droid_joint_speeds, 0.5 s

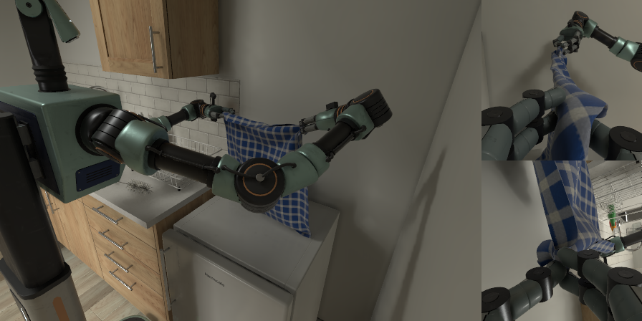R joints 39 70 67 120 -97 -148, 526 -503 454, 46 77 -44, -84 54 7, 0, tips 0 -5 145, 12 4 148, -12 4 147. L joints 61 -15 42 85 -91 12, 612 -146 418, -22 -97 5, -97 22 -2, 0, tips 0 3 146, 12 -5 147, -12 -6 147. Torso joints 792. Camera -232 -759 683, 76 50 -41, 56 -83 2

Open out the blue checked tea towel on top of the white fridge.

[-0.44, 0.06, 0.05, 0.25, -0.30, -0.16, 1.00, 0.000, 0.000, 0.000, 0.000, 0.000, 0.000, 0.000, 0.000, 0.000, -0.24, 0.00, 0.07, -0.08, -0.45, -0.11, 1.00, 0.000, 0.000, 0.000, 0.000, 0.000, 0.000, 0.000, 0.000, 0.000, 0.000]
